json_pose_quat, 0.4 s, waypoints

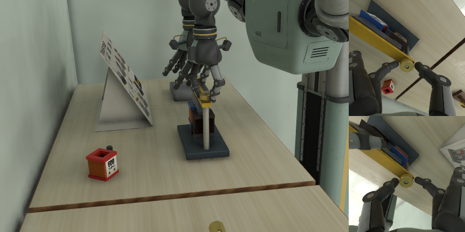R 380 -13 180, -2 -1 -100, 50 -87 0, 34, tips 0 -27 145, 23 98 133, 0 25 146, -23 96 135. L 424 155 180, 0 -1 -100, -29 96 -1, 34, tips 0 27 145, 23 -96 135, 0 -26 146, -23 -96 135. Base. Camera 881 1134 517, -33 -88 -34, -93 37 -5
{"right": {"position": [0.380, -0.013, 0.180], "rotation": [0.000, 0.966, 0.259, -0.010], "gripper": 0.034, "thumb": [0.000, -0.027, 0.145], "index": [0.023, 0.098, 0.133], "middle": [0.000, 0.025, 0.146], "ring": [-0.023, 0.096, 0.135]}, "left": {"position": [0.424, 0.155, 0.180], "rotation": [0.001, -0.149, 0.989, -0.005], "gripper": 0.034, "thumb": [0.000, 0.027, 0.145], "index": [0.023, -0.096, 0.135], "middle": [0.000, -0.026, 0.146], "ring": [-0.023, -0.096, 0.135]}, "base": [0.000, 0.000, 0.000]}

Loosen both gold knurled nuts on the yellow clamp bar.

{"right": {"position": [0.380, -0.012, 0.180], "rotation": [0.003, 0.983, -0.181, -0.008], "index": [0.023, 0.102, 0.130], "ring": [-0.023, 0.100, 0.131]}, "left": {"position": [0.425, 0.155, 0.180], "rotation": [0.002, 0.295, 0.956, -0.003], "gripper": 0.035, "thumb": [0.000, 0.026, 0.144], "index": [0.023, -0.102, 0.129], "middle": [0.000, -0.025, 0.146], "ring": [-0.023, -0.102, 0.129]}}
